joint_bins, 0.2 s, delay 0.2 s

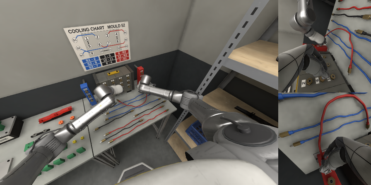R joints 42 37 -54 79 26 -56 -79, 797 -294 81, 81 -45 -38, -6 58 -81, 0, tips 18 40 123, 20 61 124, 7 49 67, -11 47 60. L joints 42 22 -54 98 20 -56 -20, 694 -25 147, 63 12 -77, -19 98 0, 0, tips 19 -46 121, 20 -55 122, 7 -49 68, -12 -47 60. Torso joints 872. Base. Camera 131 -27 711, 65 -22 -73, -32 -95 0

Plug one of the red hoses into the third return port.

127 129 128 130 127 127 129 0 128 126 130 128 130 130 128 128 128 128 128 128 128 128 128 129 128 127 128 0 128 128 128 128 128 128 128 128 128 128 128 128 128 128 128 128
